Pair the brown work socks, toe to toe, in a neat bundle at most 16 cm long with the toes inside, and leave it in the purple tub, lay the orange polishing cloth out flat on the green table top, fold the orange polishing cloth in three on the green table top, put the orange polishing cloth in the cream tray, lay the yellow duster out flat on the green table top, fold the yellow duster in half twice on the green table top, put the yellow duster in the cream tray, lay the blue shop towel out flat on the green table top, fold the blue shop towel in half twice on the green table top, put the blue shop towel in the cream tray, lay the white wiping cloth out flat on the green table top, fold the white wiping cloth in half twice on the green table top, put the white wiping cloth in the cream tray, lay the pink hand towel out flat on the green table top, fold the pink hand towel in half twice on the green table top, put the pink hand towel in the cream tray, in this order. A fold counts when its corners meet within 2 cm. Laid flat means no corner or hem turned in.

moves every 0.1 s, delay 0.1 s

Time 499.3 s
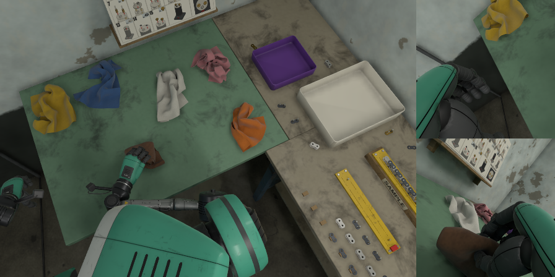C567 R438783352520576562524435572011t516537623i521563625m504563625r487560622l472561609e508765302 L356762310500600500545500411060t514491624i521416625m504416625r487415622l472413609e355703204

R508483504t500509498m500497499l500499500e505504492
R508483503
R508483504t500509497i500493498r500498499
R505489503i500492499m500496499l501499500
Rt501509497
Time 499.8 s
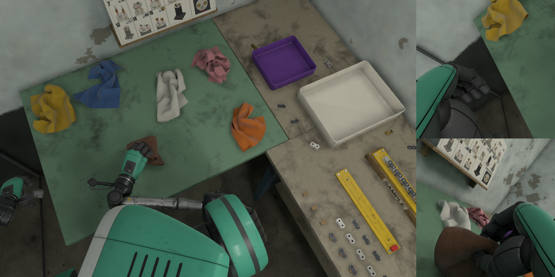C567 R442775354520576562524435572011t516537623i521563625m504562625r487559622l472560609e511766301 L356762310500600500545500411060t514491624i521416625m504416625r487415622l472413609e355703204

Rr500498500
Rt501510497i499491498m501496499r500497500l500499500
Ri499491497
Rt500511496l500499500
Rt500512496i500491497m500496498l500499500
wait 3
R504489503
